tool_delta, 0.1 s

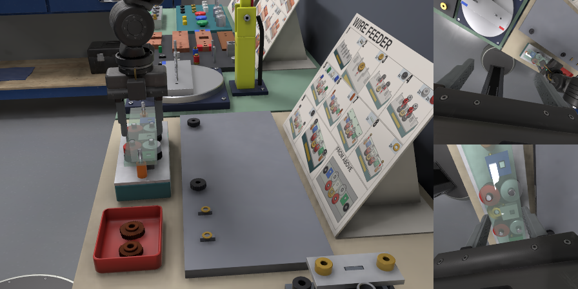R -155 413 854, 0 100 0, 99 0 11, 57. L -175 57 1118, 0 100 0, 38 0 -93, 110. Camera 504, -1 47 88, 100 2 0

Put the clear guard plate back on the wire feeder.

R500500502500500500494 L500500500
